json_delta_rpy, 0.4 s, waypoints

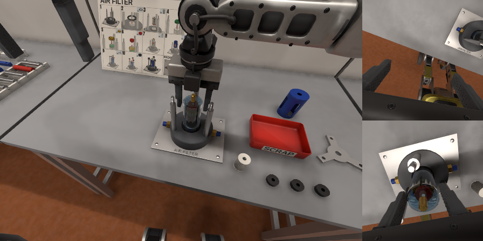R 416 2 138, 0 0 -100, -14 -99 0, 60. L 331 230 314, 0 0 -100, 0 -100 0, 110. Base. Head 5 50. Camera 117 7 424, 64 6 -77, 9 -100 0

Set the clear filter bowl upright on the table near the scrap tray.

{"right": {"position": {"x": 0.2, "y": -0.8, "z": -9.8}, "rotation": {"roll": 0.0, "pitch": 0.0, "yaw": -0.1}}, "head": {"pan": 0.0, "tilt": -0.1}}
